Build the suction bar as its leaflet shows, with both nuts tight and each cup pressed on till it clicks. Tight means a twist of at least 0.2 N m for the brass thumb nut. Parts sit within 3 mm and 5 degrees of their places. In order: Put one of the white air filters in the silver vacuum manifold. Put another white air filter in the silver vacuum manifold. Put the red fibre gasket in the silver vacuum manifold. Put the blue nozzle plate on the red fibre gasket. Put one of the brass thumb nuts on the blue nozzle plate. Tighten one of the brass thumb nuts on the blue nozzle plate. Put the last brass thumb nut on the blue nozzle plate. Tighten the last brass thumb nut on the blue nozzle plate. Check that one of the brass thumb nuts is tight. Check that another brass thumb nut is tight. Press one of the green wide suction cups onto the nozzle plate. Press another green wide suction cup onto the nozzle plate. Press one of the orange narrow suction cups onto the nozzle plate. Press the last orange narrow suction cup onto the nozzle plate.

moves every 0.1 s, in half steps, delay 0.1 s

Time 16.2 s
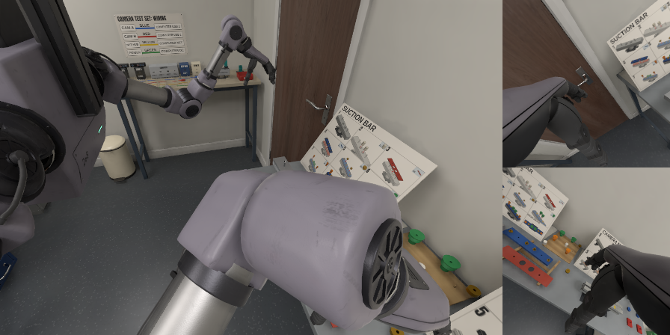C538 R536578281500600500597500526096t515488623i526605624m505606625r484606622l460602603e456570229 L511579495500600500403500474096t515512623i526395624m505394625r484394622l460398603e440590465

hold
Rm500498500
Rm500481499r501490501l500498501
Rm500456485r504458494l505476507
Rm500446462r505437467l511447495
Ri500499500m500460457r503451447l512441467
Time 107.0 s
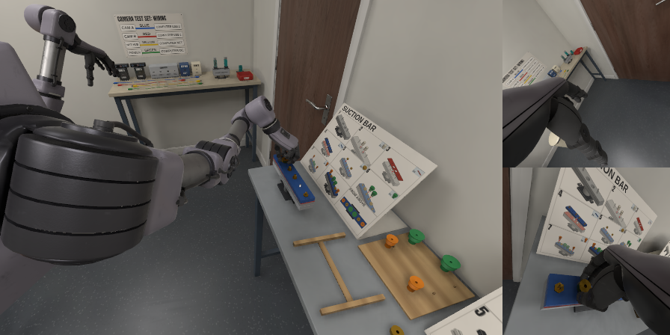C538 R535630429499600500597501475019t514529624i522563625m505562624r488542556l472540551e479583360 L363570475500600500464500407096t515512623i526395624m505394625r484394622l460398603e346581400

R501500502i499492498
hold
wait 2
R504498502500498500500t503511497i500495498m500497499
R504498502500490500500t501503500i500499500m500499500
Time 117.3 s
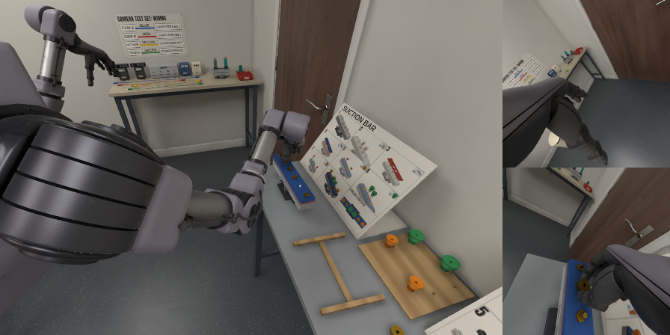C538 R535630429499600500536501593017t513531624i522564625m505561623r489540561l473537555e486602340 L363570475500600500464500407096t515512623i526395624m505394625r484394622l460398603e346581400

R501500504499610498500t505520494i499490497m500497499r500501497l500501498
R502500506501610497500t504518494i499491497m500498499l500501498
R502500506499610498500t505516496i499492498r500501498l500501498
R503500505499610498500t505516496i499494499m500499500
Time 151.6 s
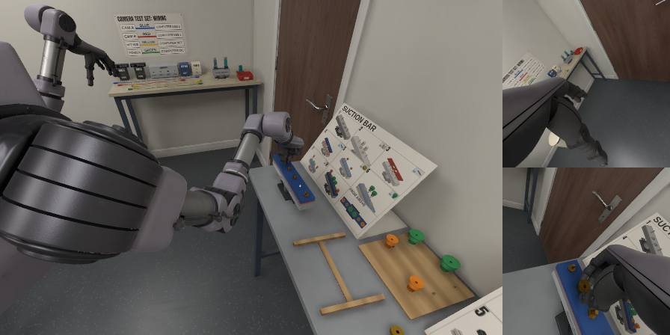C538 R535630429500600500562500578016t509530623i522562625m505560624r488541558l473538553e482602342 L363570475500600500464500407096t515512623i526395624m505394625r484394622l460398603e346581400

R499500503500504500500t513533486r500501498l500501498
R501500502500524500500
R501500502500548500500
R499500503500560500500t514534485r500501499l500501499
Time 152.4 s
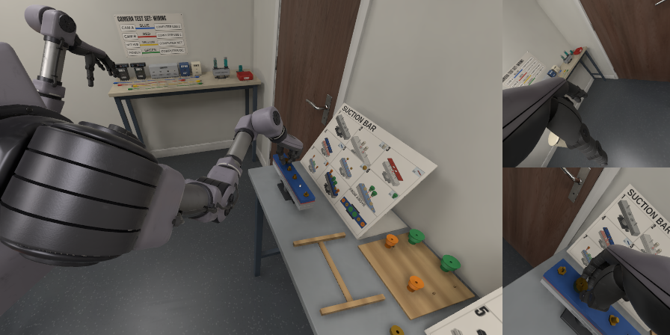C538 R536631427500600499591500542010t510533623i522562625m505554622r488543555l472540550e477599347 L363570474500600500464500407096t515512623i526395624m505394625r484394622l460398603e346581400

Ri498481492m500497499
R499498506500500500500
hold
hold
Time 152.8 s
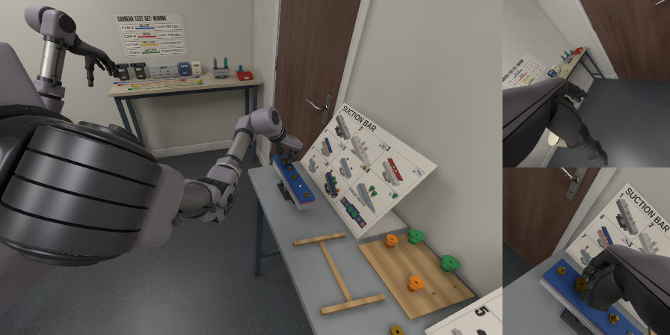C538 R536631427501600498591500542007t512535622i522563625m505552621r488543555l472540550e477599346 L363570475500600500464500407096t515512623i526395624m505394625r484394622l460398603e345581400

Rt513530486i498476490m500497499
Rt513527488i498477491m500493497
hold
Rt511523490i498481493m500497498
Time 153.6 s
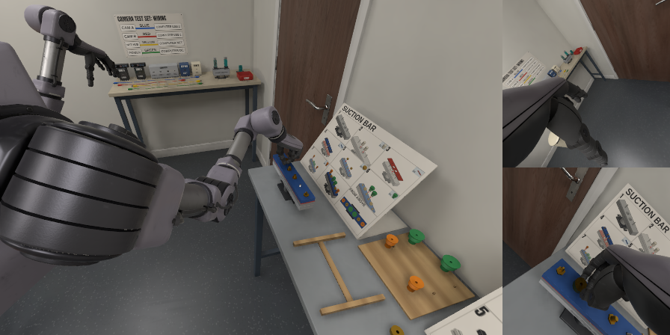C538 R536630427501600499588500547006t509534623i522563626m505547619r488543555l472540550e478600345 L363570474500600500464500407096t515512623i526395624m505394625r484394622l460398603e346581400

R493498514501418502500t503501499i500501499
R492498513503414501500t502500500i500501500m500508503
R490498514502412503500t502496500i500505500m500518506r500499503l500499502
R489498512502418503500t503497502i500501500m500516510r501497511l501497509
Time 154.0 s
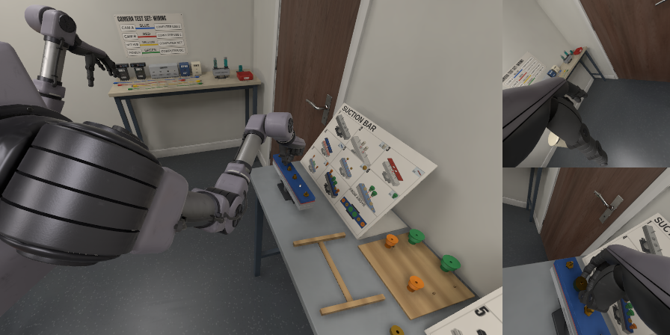C538 R536630428501600499546501589010t512531623i522567625m505544616r488543555l472540550e487602340 L363570474500600500464500407096t515512623i526395624m505394625r484394622l460398603e346581400

R489500509502446503500t503510499i500494499m500510509r500497509l501498508
R487504506502478503500t504525493i499486497m500500504r500499503l500499503
Rt505535485i499482494m500495499r500500497l500500498
R487508506499502503500m500495498
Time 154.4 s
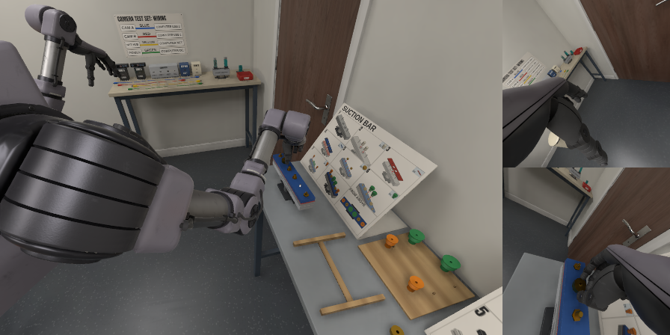C538 R537629429501600500516500599009t513532624i522564625m505548619r489540564l473538557e492601339 L363570475500600500464500407096t515512623i526395624m505394625r484394622l460398603e345581400

R487510506499526503500t508532485i499483494m500493497r500500497l500500498
R487508506501552502500t510530486m500495498r500500497l500500498
R487508506501566502500l500500498
R487508506501566502500t509530487i499485495m500496499r500501497l500501498
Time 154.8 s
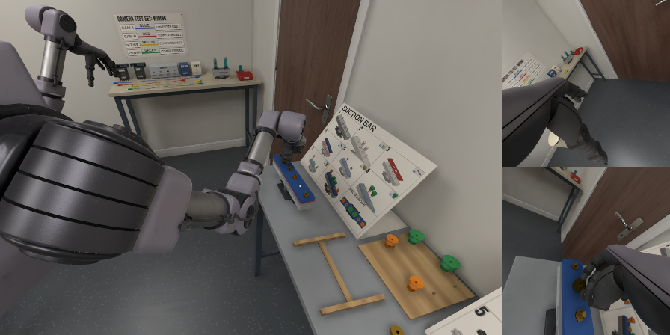C538 R537629428501600499541500591003t509536622i522563624m505545619r489540559l473538554e486602340 L363570475500600500464500407096t515512623i526395624m505394625r484394622l460398603e346581400

R487508506501544502500
Rt509522491i499487496m500494497l500501498
Rt509517494i499490497m500494498r500501499
Rt509512496i499493498m500496499r500502499l500501499
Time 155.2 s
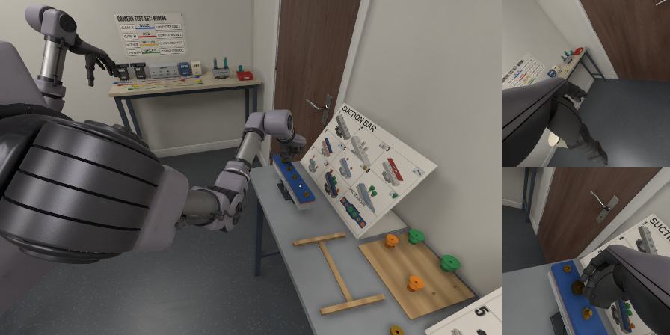C538 R537629429501600500563499578000t508541621i522560624m505549622r488541557l473539552e482602342 L363570475500600500464500407096t515512623i526395624m505394625r484394622l460398603e346581400

Rt508510498i500495499m500497500r500501500
R486508504t507507499i500496500m500499500r500500502l500500501
R486502504t507500501i500498500m500504501r500498506l500499505
R486496504t505492502i500503501m500512502r500497507
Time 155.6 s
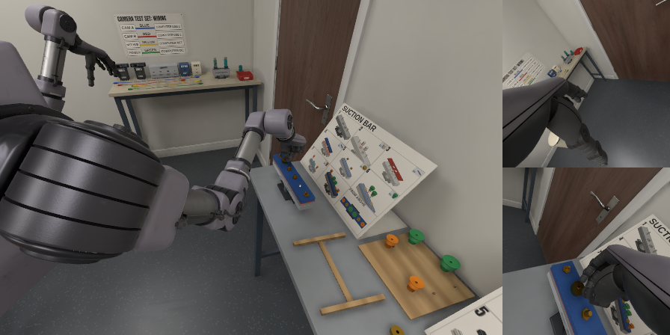C538 R537628429501600499563500578001t508540622i522560625m505552624r488542559l473539553e482602342 L363570475500600500464500407096t515512623i526395624m505394625r484394622l460398603e346581400

R486488504t506495502i500499500m500507501r500498507l500499505
R488488503t507492502i500502500m500507501l500499504
R498490501t505492501i500505500m500506500
Rt502491500i501509500m500509500
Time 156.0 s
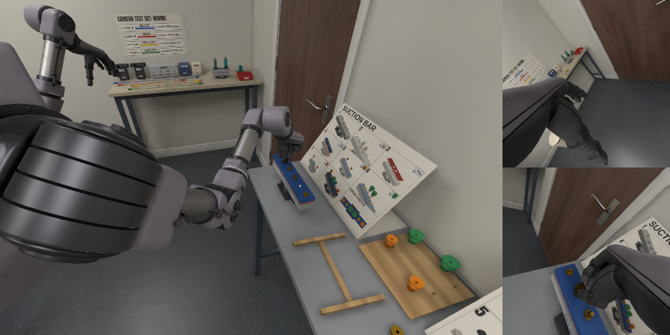C538 R535626429500600500562500578017t515531625i522563625m505562625r489540566l473538559e482601343 L363570475500600500465500406096t515512623i526395624m505394625r484394622l460398603e345581400

Rt500490500i501510500m500511500
Ri501508500
hold
R500500500t500498500
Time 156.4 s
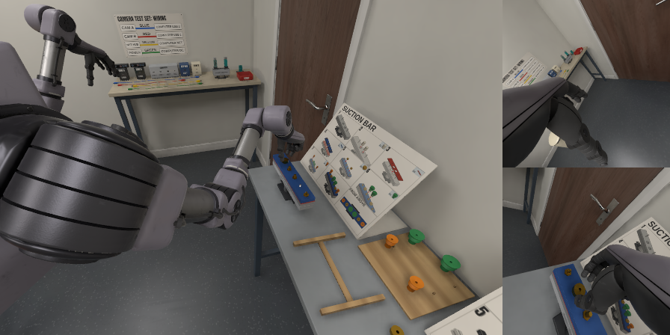C538 R535626429500600500563500578037t515521624i523573625m505573625r489540566l473537559e482601343 L363570475500600500464500407096t515512623i526395624m505394625r484394622l460398603e346581400

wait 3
R500502500
R500510500
R499518498
R499520498
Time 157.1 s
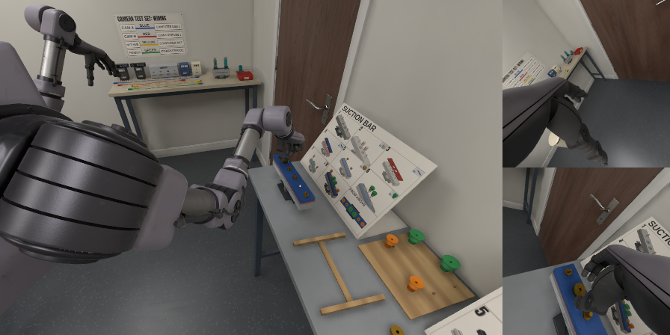C538 R535627429500600500563500578038t515521624i523574625m505573625r489540566l473537559e482602342 L363570475500600500464500407096t515512623i526395624m505394625r484394622l460398603e346581400

R500518500t500502500i500499500m500498500
R500510500t500503500
R500504500501494502500t501508499i500496500m500496499r500501499l500500499
R500500500501472502500t500501500i500499500m500499500r500501500l500500501
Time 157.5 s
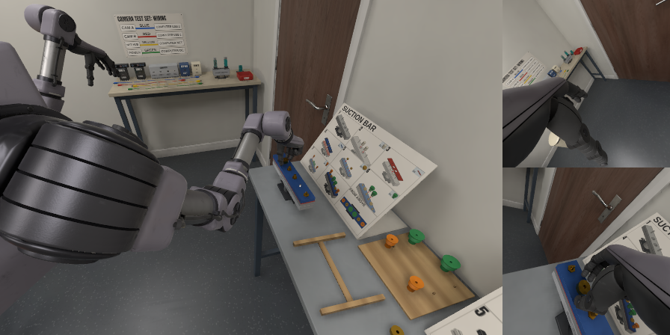C538 R535630429500600500562500578034t515523624i523573625m505571625r489540566l473537559e482602342 L363570475500600500464500407096t515512623i526395624m505394625r484394622l460398603e346581400

R500500500500448500500t500498500i500499500m500501500l500500501
R500498500502436499500r500500501
R500498500502436499500
R500498500501458502500l500500499
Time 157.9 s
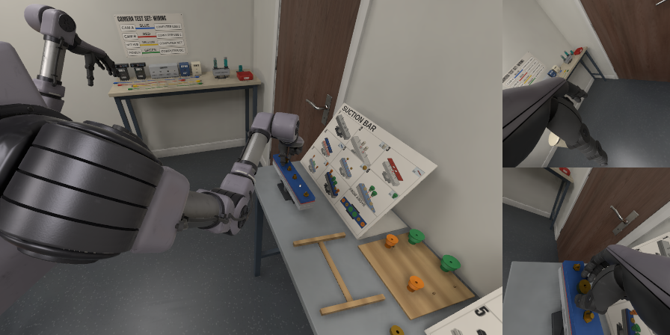C538 R535630429500600500529500596034t515523624i523571625m505571625r489540566l473538560e489602339 L363570475500600500464500407096t515512623i526395624m505394625r484394622l460398603e346581400

hold
hold
R500500500500500500500t500501500i500499500m500499500
Rt500505500i500495500m500495500
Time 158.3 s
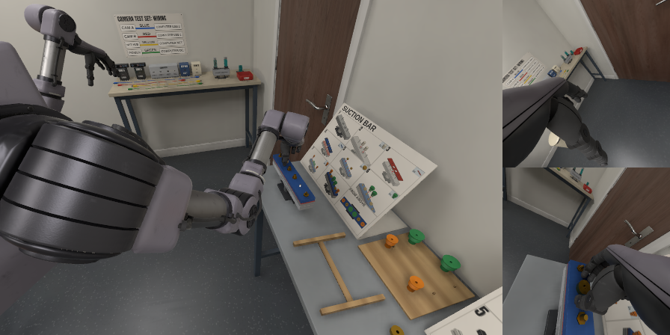C538 R535630429499600500516500599034t515522624i523571625m505572625r489540566l473537559e491601339 L363570475500600500464500407096t515512623i526395624m505394625r484394622l460398603e345581400

Rt500508500i499492500m500492500
Rt500510500i499490500m500490500
Rt500499500i499495500m500495500
Ri500499500m500495500
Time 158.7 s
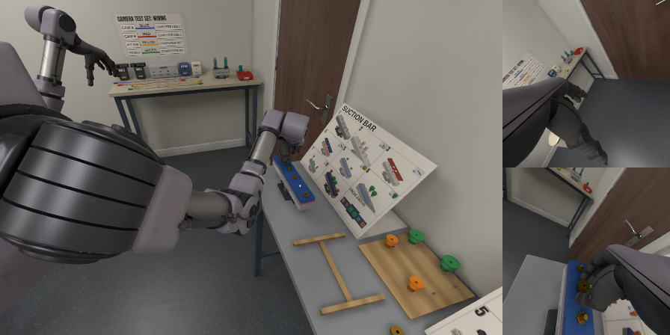C538 R535630429500600500516500599021t515527625i522563626m505563626r489540566l473537559e491601339 L363570475500600500464500407096t515512623i526395624m505394625r484394622l460398603e346581400

Rt501513497i499493498m500495498r500500499
Rt502528491i499488496m500490495r500500497l500500498
R499500498500502500500t503531489i499486495m500489494
R500500500500526500500t503526491i499488496m500490495r500500497l500500497
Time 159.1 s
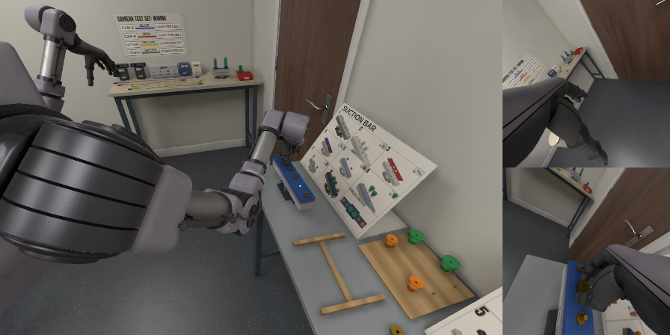C538 R535630429500600500516500599018t515529624i522562626m505562625r489540564l473538558e491601339 L363570475500600500464500407096t515512623i526395624m505394625r484394622l460398603e346581400

R501500502500554500500i499487495r500500497
R501500502500566500500t504527490i499486495m500489495l500500498
R501500502499566498500t507530488i499485494m500488494r500500497l500500498
R501500502499544498500t509533486i499483493m500487493l500500498
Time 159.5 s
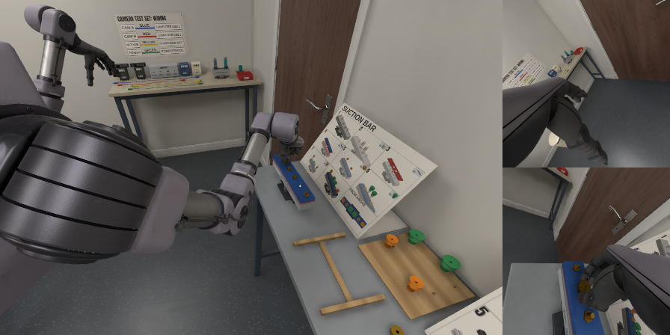C538 R535630429499600500552500585017t511529624i522562625m505560624r489540561l473538555e483603341 L363570475500600500464500407096t515512623i526395624m505394625r484394622l460398603e346581400

Rt510534485i499482493m500487493r500501497l500501498
Rm500487494l500501498
Rt513534485r500501498l500501498
R499498503500504500500
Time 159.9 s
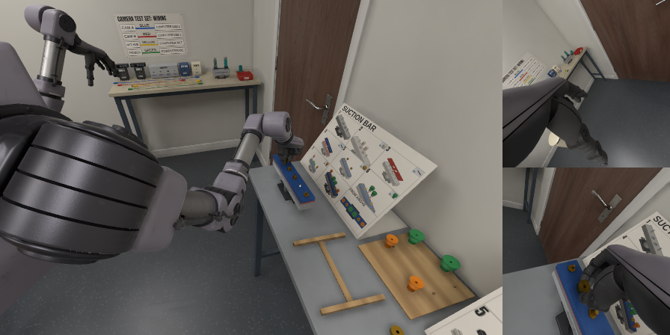C538 R535630429500600500563500578016t509530624i522561625m505560624r488541557l473538553e482602342 L363570475500600500464500407096t515512623i526395624m505394625r484394622l460398603e346581400

R501500502500522500500
R501500502500542500500t514534485r500501499l500501499
R499500503500554500500
R498500504500554500500
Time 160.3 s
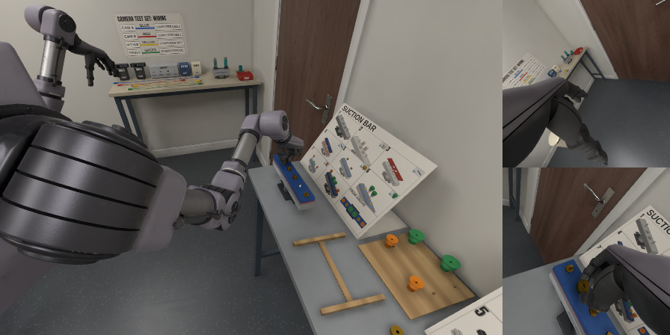C538 R535630429500600500577500563015t510530624i522562625m505558624r488542556l472539551e479601344 L363570475500600500464500407096t515512623i526395624m505394625r484394622l460398603e346581400

R496498505500536500500
Rt515534485i498480492m500492496l500501500
R495498511m500495498
hold
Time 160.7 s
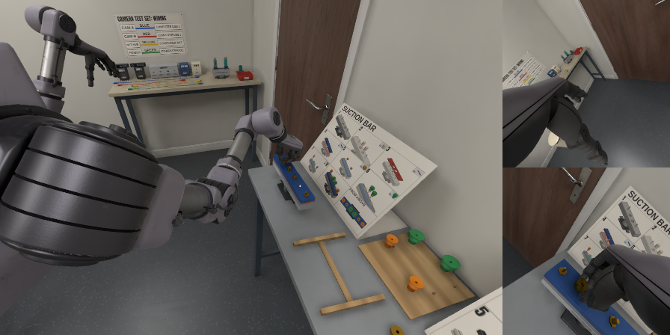C538 R536630428500600499589500546012t511531623i522562625m505555622r488543556l472540551e478599346 L363570474500600500464500407096t515512623i526395624m505394625r484394622l460398603e346581400

R498498504500500500500
hold
Rt514533485i498479492m500497499
hold
Rt512529488i498480492m500499500
R496498512t505514496i499491497
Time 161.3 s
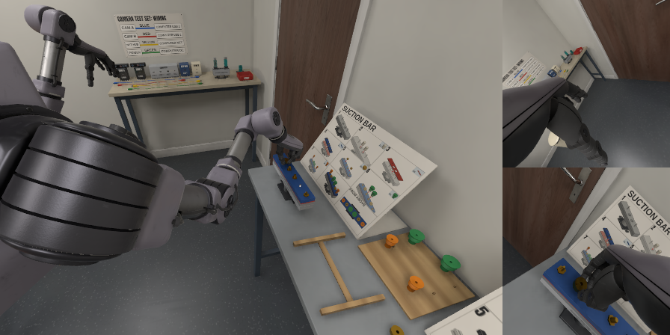C538 R536630427501600499589500546010t514532623i522563626m505553622r488543556l472540551e478600346 L363570474500600500464500407096t515512623i526395624m505394625r484394622l460398603e346581400

R494498516504496502500t499500500i500499500m500501500
R492500517504472502500t500499500i500501500
R493500514501442502500m500502500
R492498513501422502500t502501500i500501500
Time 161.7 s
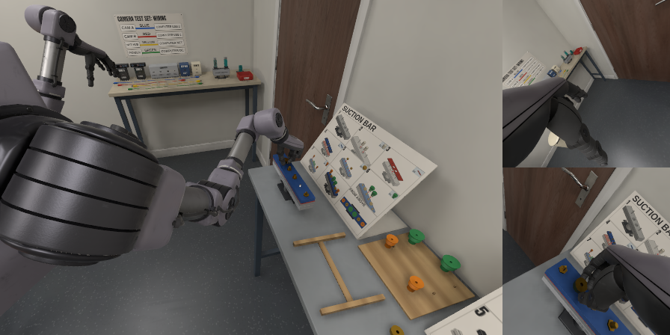C538 R536630428500600499577500563016t511528624i522565626m505555622r488543556l472540551e479601344 L363570475500600500464500407096t515512623i526395624m505394625r484394622l460398603e346581400

R493500507501416502500t502500500i500501500m500502500
R492500506502416503500t502497499i501505499m500508500r500499502l500499501
R490500507502418503500t502493499i501509499m500517502r500499505l500499504
R488498508504442502500t501494500i501509499m500520503r500499505l500499504
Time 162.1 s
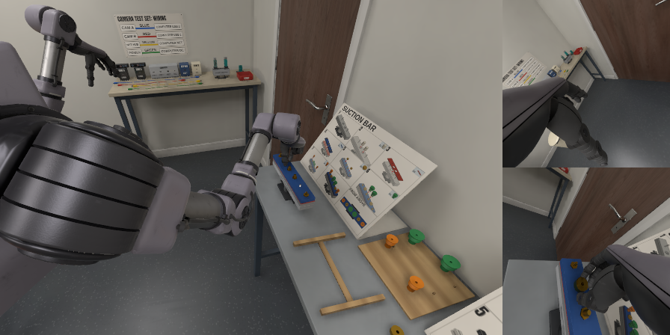C538 R535631429500600500527500596026t514525623i523570625m505562622r488542558l472540553e489602339 L363570475500600500464500407096t515512623i526395624m505394625r484394622l460398603e346581400

R495498503503474501500t501497501i500505500m500514503r500499506l500499505
R500500500500492500500i500499501m500503502r500499505l500499504
R502500499t500502501i500501501m500501501r500499504l500498504
Rt500505500i500498500m500496500
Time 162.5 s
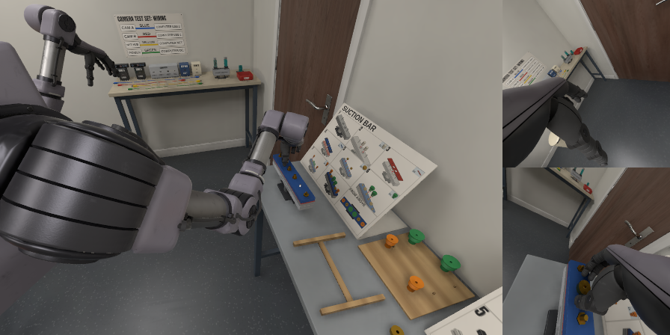C538 R535630429500600500515500599037t515522625i523574626m505574626r489540565l473538558e491601339 L363570475500600500465500407096t515512623i526395624m505394625r484394622l460398603e345581400

Rt500508500i500495500m500493500
Rt500510500i499491500m500490500
Rt500500499i499490500m500489500
Rt500498499i499489499m500494499
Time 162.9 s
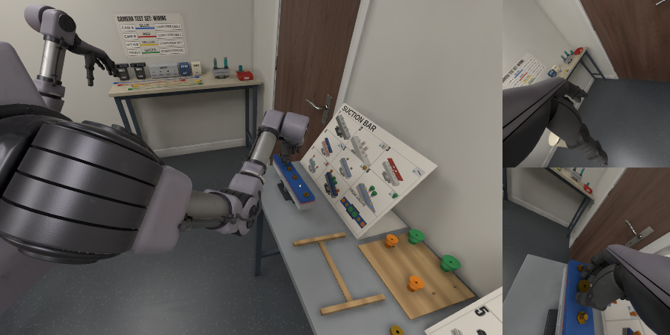C538 R535630429500600500515500599022t515527625i522566626m505564626r489540566l473537559e491601339 L363570475500600500464500407096t515512623i526395624m505394625r484394622l460398603e346581400

Ri499494499m500494499
Rt500504499i500499499m500498499
Rt502519495i500494498m500493497r500500499l500501498
Rt503531490i499488496m500488494r500500497l500500497
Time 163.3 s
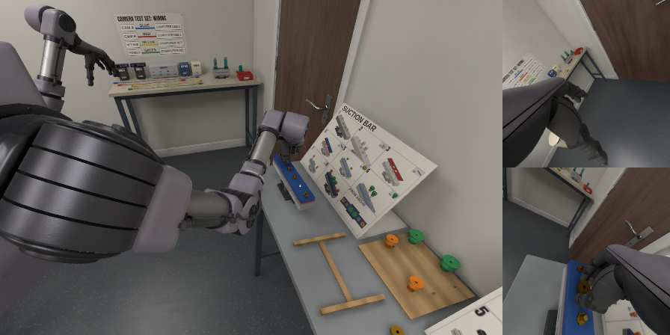C538 R535630429500600500515500599020t515527624i522562625m505562625r489540565l473537559e491601339 L363570475500600500464500407096t515512623i526395624m505394625r484394622l460398603e346581400

R500500500500502500500t504535486i499483494m500484492
R501500502500522500500t503533486m500483492r500500497l500500498
R501500502500548500500t503533486i499483494r500500497l500500498
R501500502500564500500m500483492l500500498
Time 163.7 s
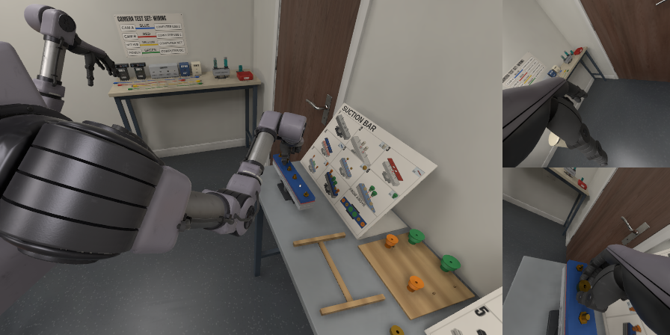C538 R534630429500600500532500595017t512529624i522561625m505562625r489540561l473538556e488602339 L363570475500600500464500407096t515512623i526395624m505394625r484394622l460398603e346581400

R503500501500568500500t507534486r500500497l500500498
R504500499499548498500
R504500499499522498500t513534486i499485494m500482491r500501497l500501498
hold
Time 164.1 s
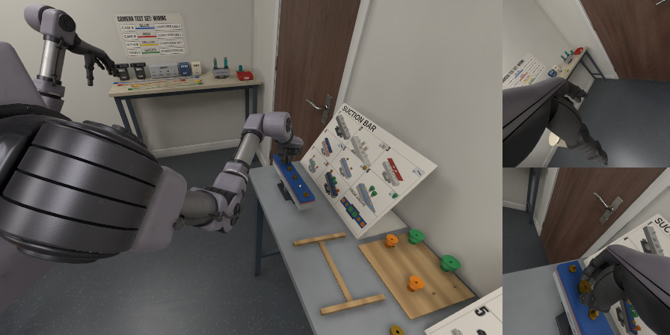C538 R535630429500600500563500578016t509529624i522560625m505559625r489540558l473538553e482602342 L363570475500600500464500407096t515512623i526395624m505394625r484394622l460398603e346581400

Rt513534485i499484493m500485493l500501498
R498500501500502500500m500486493r500501499
R498500501500522500500
R499500503500552500500t512534485r500501499l500501499
R498500504500568500500
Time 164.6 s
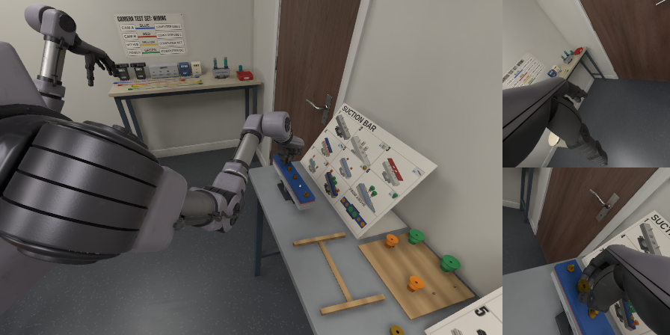C538 R535630429500600500571500570016t510530624i522561625m505559625r488542556l473539552e480601343 L363570475500600500464500407096t515512623i526395624m505394625r484394622l460398603e346581400

R496500505500572500500
R497498507500554500500t515533486i498480493m500491496r500501500l500501500
Ri498480492m500495498
R494496513503506501500t509532486i498481493m500490495
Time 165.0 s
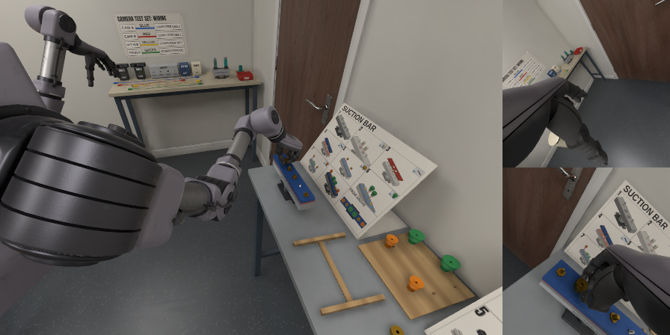C538 R536631427500600499594500534008t511534622i522561625m505552622r488543556l472540551e477598348 L363570474500600500464500407096t515512623i526395624m505394625r484394622l460398603e346581400

hold
Rt508526489i499482494m500491496
R493492514t505511497i499492498m500497499
R492486513t503499501i500500499m500501500
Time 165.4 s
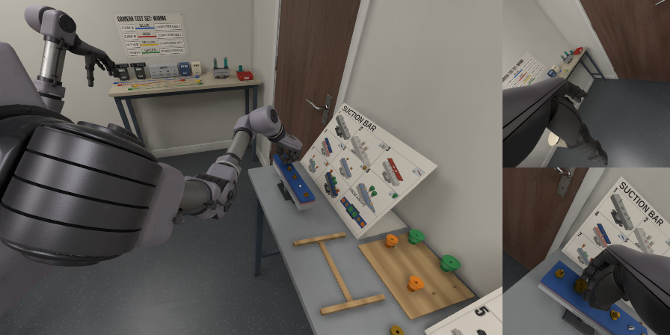C538 R536631428500600500594500533004t507536622i522560625m505551622r488543556l472540551e477598348 L363570474500600500464500407096t515512623i526395624m505394625r484394622l460398603e346581400

R492480513i500501499
R493474514t504501500i500498499m500498499
R493478512t504503499i500498500m500497498
R494488506t502501499i500501500m500496497
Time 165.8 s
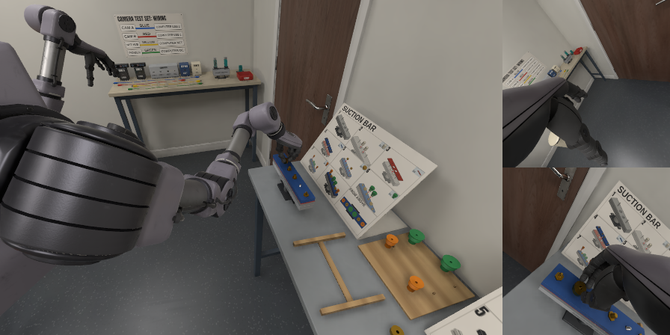C538 R536627429500600501594500533008t509535623i522561625m505554623r488543556l472540551e477597349 L363570475500600500465500406096t515512623i526395624m505394625r484394622l460398603e345581400

Rt502495501i500505500m500508501r500498504l500498503
Rt503490502i501508500m500514503r500497506l501498505
Rt503488502i501510501m500516503r500497507l501498506
Rt503490501i501509501m500513502r500499505l500499505
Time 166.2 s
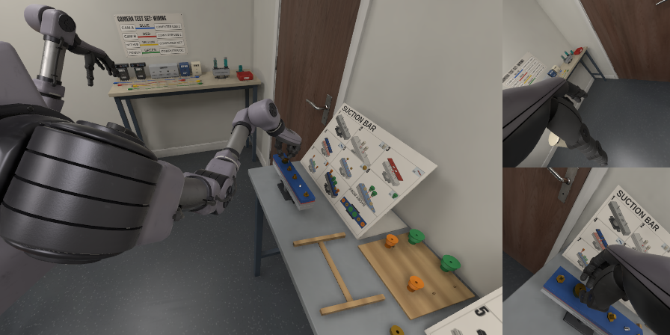C538 R535626429500600500594500533021t513529624i522567625m505563624r489540561l473538555e477596349 L363570475500600500465500407096t515512623i526395624m505394625r484394622l460398603e345581400

Ri500505500r500500504
Rl500500502
R500498500
R507492488500490500500m500501500
